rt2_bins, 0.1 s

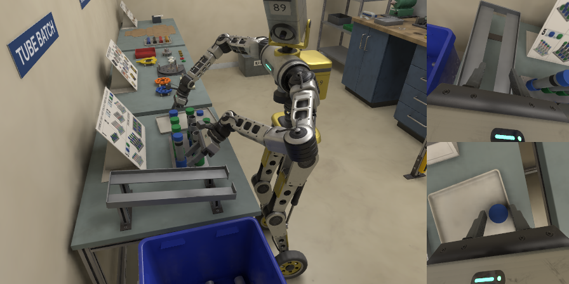R 540 -385 851, 50 3 -87, 7 -100 1, 51. L 476 266 1000, 76 5 -65, 6 -100 0, 53. Base. Camera 482 1165 1665, -9 -83 -55, -99 13 -4

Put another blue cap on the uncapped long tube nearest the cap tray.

0 128 128 128 128 128 128 211 128 128 128 128 128 128 133 128 128 128
